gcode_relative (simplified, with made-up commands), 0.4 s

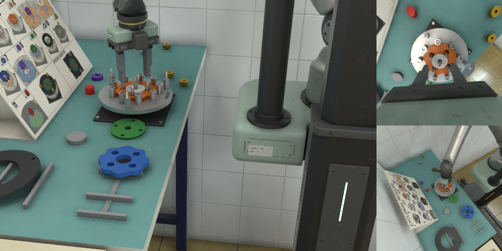R 121 470 94, 1 0 -100, 64 -76 0, 55. Camera -1028 182 614, 86 12 -49, 14 -99 1

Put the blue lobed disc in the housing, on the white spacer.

G91 G1 X-79.3 Y-11.5 Z4.7 A0.2 B0.0 C2.5 S88.0
